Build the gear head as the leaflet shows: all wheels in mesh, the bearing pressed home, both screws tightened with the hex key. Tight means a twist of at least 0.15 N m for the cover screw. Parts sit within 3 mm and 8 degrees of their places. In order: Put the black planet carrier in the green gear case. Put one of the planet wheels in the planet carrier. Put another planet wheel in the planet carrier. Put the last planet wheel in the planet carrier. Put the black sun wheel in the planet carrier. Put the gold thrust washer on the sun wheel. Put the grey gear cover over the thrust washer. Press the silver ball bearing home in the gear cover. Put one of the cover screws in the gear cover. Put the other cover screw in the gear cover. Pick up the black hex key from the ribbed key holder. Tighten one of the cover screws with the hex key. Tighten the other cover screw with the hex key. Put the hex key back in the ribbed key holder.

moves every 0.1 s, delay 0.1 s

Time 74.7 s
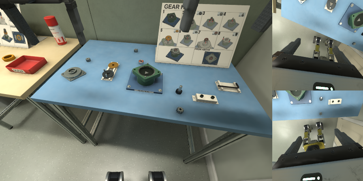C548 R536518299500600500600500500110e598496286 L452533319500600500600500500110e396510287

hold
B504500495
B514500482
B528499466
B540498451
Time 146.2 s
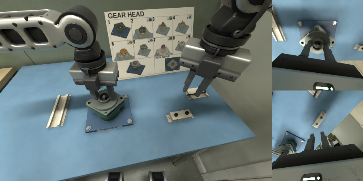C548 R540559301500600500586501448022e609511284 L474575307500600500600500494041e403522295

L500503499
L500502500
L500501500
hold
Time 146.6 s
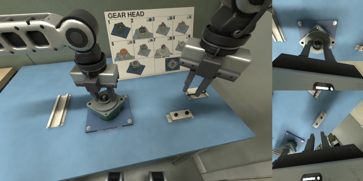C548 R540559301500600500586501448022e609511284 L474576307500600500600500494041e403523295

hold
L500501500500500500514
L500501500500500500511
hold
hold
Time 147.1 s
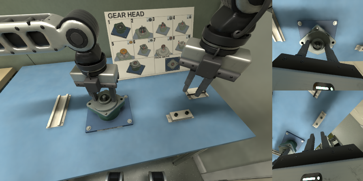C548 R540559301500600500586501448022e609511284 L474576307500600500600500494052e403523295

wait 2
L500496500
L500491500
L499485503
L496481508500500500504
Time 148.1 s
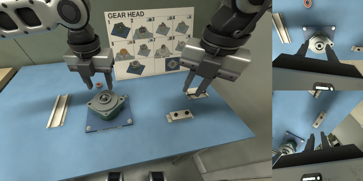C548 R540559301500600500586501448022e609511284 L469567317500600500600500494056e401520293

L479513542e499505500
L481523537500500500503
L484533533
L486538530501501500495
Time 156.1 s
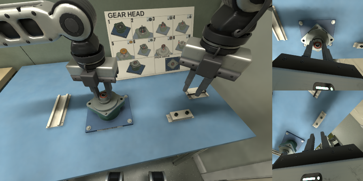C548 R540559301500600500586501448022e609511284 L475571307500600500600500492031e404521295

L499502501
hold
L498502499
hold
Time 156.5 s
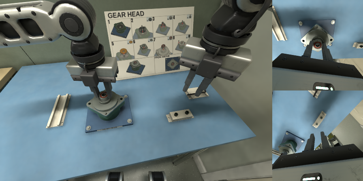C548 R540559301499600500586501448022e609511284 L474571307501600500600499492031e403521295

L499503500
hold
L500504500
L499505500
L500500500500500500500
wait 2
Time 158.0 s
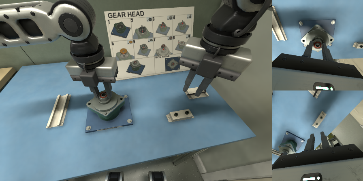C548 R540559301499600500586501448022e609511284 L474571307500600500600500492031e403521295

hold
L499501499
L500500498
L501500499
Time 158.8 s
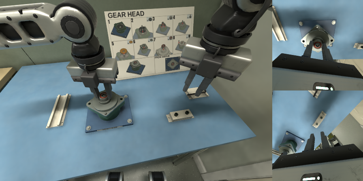C548 R540559301500600500586501448022e609511284 L474572307500600500600500492031e403521295

hold
L498499500
L499500499
L500500499
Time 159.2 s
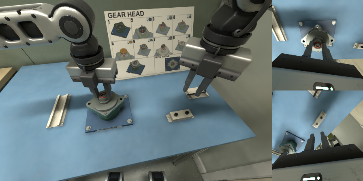C548 R540559301499600500586501448022e609511283 L474572307500600500600500492031e403521294

L500501499
L500502500
L500503500
L500503500
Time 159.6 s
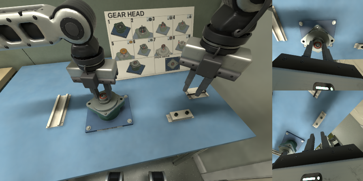C548 R540559301500600500586501448022e609511284 L474573307500600500600500492031e403522295

L500503500
L500503500
L500503500
hold
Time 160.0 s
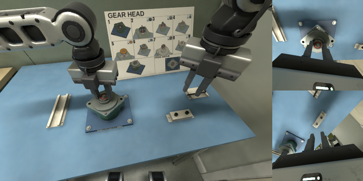C548 R540559301500600500586501448022e609511284 L474573307500600500600500492031e403522295

hold
L500500500
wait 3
L500500500500500500514
L500500500500500500509
hold
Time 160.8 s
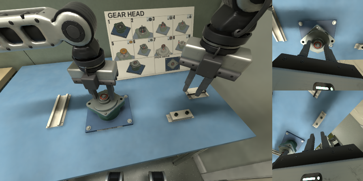C548 R540559301500600500586501448022e609511284 L474573307500600500600500492040e403522295

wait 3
L500498500
L499497500
L500496500
L500495501
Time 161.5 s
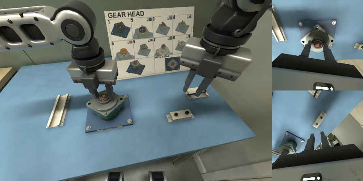C548 R540559301500600500586501448022e609511284 L474572307500600500600500492040e403522295

hold
L500499500
L500500500500500500477
hold
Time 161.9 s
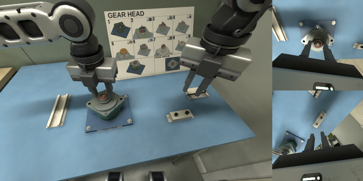C548 R540559301500600500586501448022e609511284 L474571307500600500600500492037e403521295

hold
hold
hold
L501503499
L501505499
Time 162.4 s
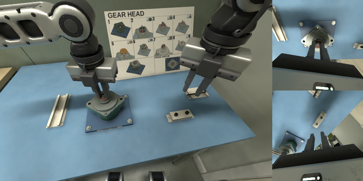C548 R540559301500600500586501448022e609511284 L474572307500600501600500492017e403521295

L500506499
L500507500
L500510499
L500511499
hold
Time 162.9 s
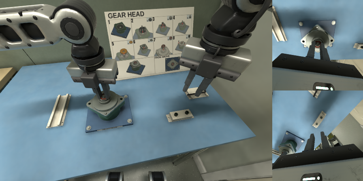C548 R540559301500600500586501448022e609511284 L474572307500600501600500492017e403522295

hold
R499507501500503500506 L500507499
R499515502500506500512 L499502500
R499527502500510500500 L495493499
R500537502500514500500 L488484499
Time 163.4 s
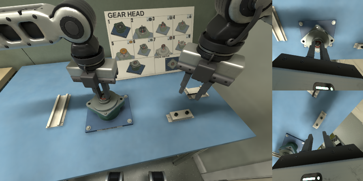C548 R539568301500600500579500439034e609514284 L472570307500600500600500492017e402521294

R499542502500515500500 L477481498
R499542502500514500500 L467483497
R498534501500511500500e499512504 L460483495
R499525499501507500505 L456483494
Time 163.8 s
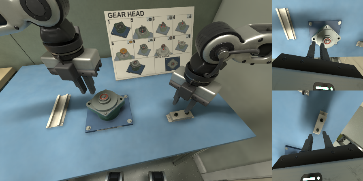C548 R539585302500600500566500424034e609522286 L457562305500600501600500492017e391520284

R500515499 L454483493
R500508499500500500497 L453483494
R500503500 L453483494
L454483495
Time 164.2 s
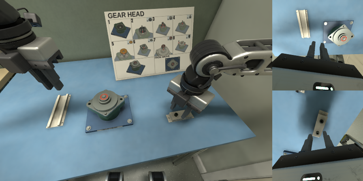C548 R539588302500600500565500424036e608524287 L439555303500600501600500492017e379521267

R500500500 L455483495
L456485496
L457485497
L460485497
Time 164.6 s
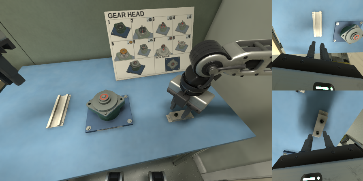C548 R539588302500600500565500424036e608524287 L419548301501600501600499492017e373523254

L470489497e496497481
L481494498e498494487
R500501500 L491498500e499497494
hold
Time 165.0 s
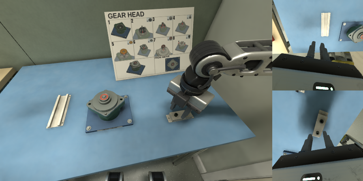C548 R539588302500600500565500424036e608524287 L410545300500600501600500492017e372522248

hold
hold
R500503500
R499507500
R500511500
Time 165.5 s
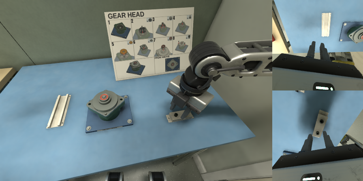C548 R539590302500600500565500424036e608525287 L410545300500600501600500492017e372522248

R500512500
R500509500
hold
R500501500
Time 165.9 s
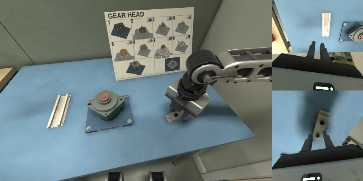C548 R539594302500600500565500424036e608527288 L410545300500600501600500492017e372522248

R500500500500500500464
hold
hold
hold
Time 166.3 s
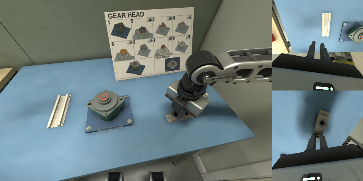C548 R539594302500600500565500424012e608527288 L410545300500600501600500492017e372522248

hold
hold
R500496500
R500491500
R499483500
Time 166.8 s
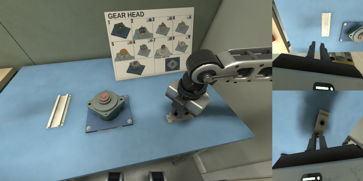C548 R539591302500600500565500424012e608526287 L410545300500600501600500492017e372522248

R497477501500501501500
R489477501500503500500
R479478501500504500500
R467480501500506500500e471485521
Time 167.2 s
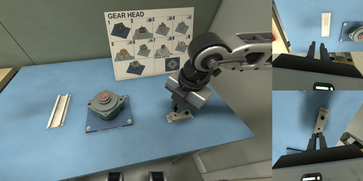C548 R532580302500600501561501421012e604521290 L410545300500600500600500492017e372522248

R458481501500508500500e461483525
R453481501500509500500e456485524
R452482500500510500500e455486521
R454483500500510501500e455487516
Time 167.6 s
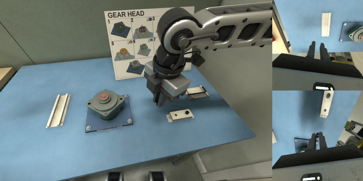C548 R514573302501600500551500414012e585513301 L410544300500600500600500492017e372522248

R455484502500509501500
R454487503500509501500
R453489504500509500500 L500500500
R452494504500509500500
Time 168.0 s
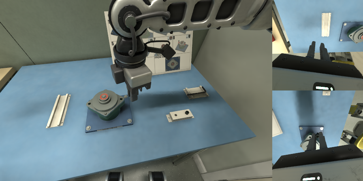C548 R490566304501600500536500407012e565509305 L410545300500600500600500492017e372522248

R450497503501509501500
R449499502501509501500
R451500502500509501500
R458505501500508501500
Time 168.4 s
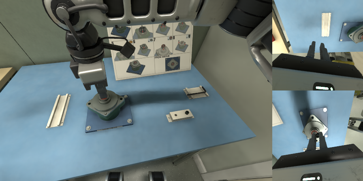C548 R468566304500600500522500403012e542509305 L410545300500600501600500492017e372522248

R467510501501506500500
R480514502501504500500
R492517501
R498514501
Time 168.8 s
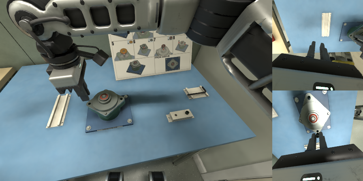C548 R461571305500600500517500402012e532512303 L410545300500600501600500492017e372522248

R500509501
R500504500
hold
hold
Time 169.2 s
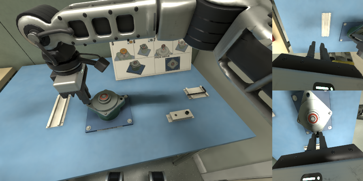C548 R461574305500600501518501402012e532514303 L410545300500600501600500492017e372522248

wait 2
R501501500
R501503499
R501504499
R501504500
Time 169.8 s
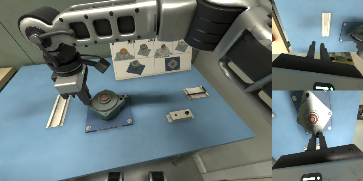C548 R461575304500600501518501402012e533514303 L410545300500600501600500492017e372522248

R500504500
R500504500
R500503500
hold
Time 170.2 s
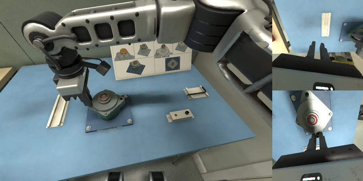C548 R461577304500600501518501402012e533515303 L410545300500600501600500492017e372522248

hold
hold
R500500500500500500515
R500500500500500500509
hold
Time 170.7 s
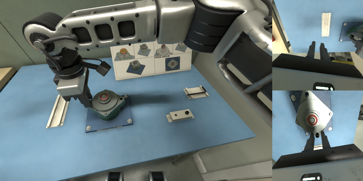C548 R461577304500600501518501402022e533515303 L410545300500600501600500492017e372522248

hold
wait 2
R500496500
R501491500
R503484500500500500504
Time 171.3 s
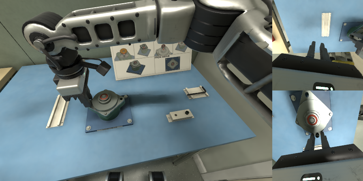C548 R461575304500600501518501402021e533514303 L410545300500600501600500492017e372522248

R506479499500500500506
R515480499
R526486499500500500504
R537494500
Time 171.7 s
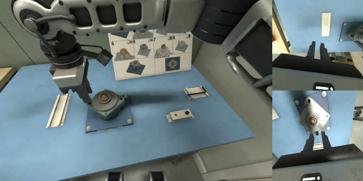C548 R468567304500600501518501402031e540509304 L410545300500600501600500492017e372522248

R545501501500500500505e545495505
R550503500e549497503
R551503498e550499500
R550504499
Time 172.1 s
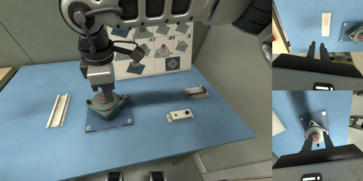C548 R489567304499600501518501402036e561508305 L410545300500600501600500492017e372522248

R550505500
R550508500
R551511499
R551514498
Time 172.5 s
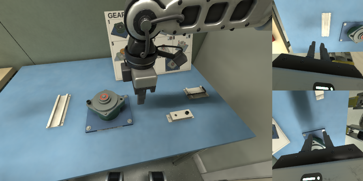C548 R512571304499600501518501402036e584511301 L410545300500600501600500492017e372522248

R550515499
R549515499e545510474
R548515498e543510470
R546515500e539512469
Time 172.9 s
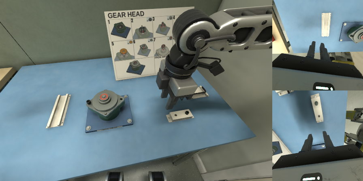C548 R531577303499600501518501402036e605516289 L410545300500600500600500492017e372522248

R543516501
R534516501
R522516500
R511512500
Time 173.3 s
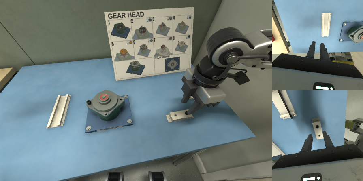C548 R548584303500600501518501402036e616522278 L410545300500600501600500492017e372522248

R503508501
R500505501
hold
hold
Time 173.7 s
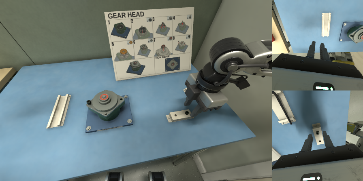C548 R550588303500600501518501402036e616523278 L410545300500600501600500492017e372522248

R500500501
hold
hold
R499504499
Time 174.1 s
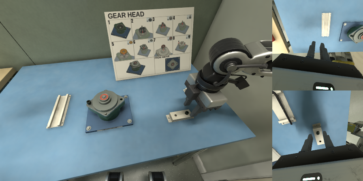C548 R550588304500600501518501402036e616523278 L410545300500600501600500492017e372522248

R498509499
R499512499
R499512500
R499509500
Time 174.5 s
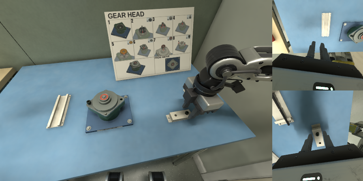C548 R549593303500600501518501402036e616525279 L410545300500600501600500492017e372522248

R500505501
hold
hold
R500500500499500500465
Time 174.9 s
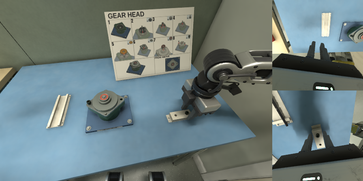C548 R549594303500600501518501402036e616526279 L410545300500600501600500492017e372522248

hold
hold
R500500499
hold
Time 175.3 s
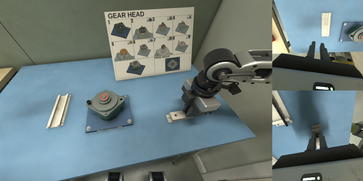C548 R549594303500600500518500402012e615526279 L410545300500600501600500492017e372522248

hold
hold
R500495500
R500490500
R500483500
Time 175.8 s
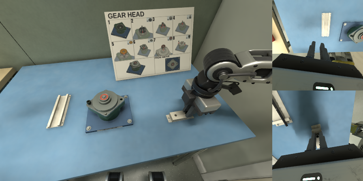C548 R549592303500600500518500402012e616525279 L410545300500600501600500492017e372522248

R498477500
R488477501e492486508
R475479503
R463482505
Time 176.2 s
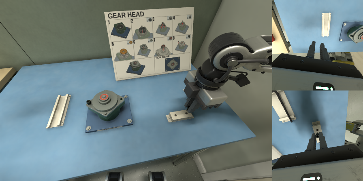C548 R545582304500600500518500402012e612519283 L410545300500600501600500492017e372522248

R454484505
R449484505
R448484505
R448484505e453485524
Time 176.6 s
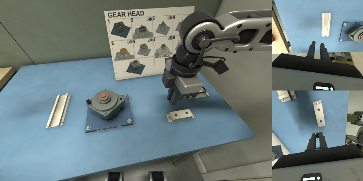C548 R522574306501600500518500402012e593514297 L410544300500600501600500492017e372522248

R449484504
R450484504
R452486505
R456493505
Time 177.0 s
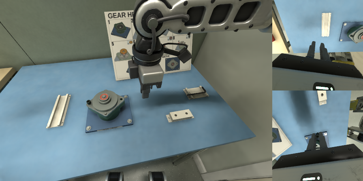C548 R500567308501600500518500402012e571509304 L410545300500600500600500492017e372522248

R462502504
R476511503
R490517502
R498515501
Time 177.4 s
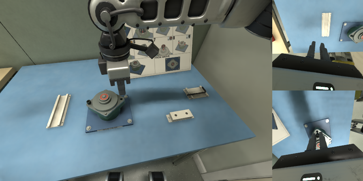C548 R488571309500600500518500402012e560511306 L410545300500600501600500492017e372522248

R500510500
R500505500
hold
hold
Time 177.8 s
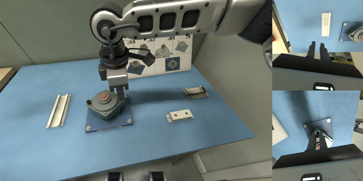C548 R488574310500600500518500402012e560513307 L410545300500600501600500492017e372522248

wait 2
R499500500
R499502500
R499504500
R499505500
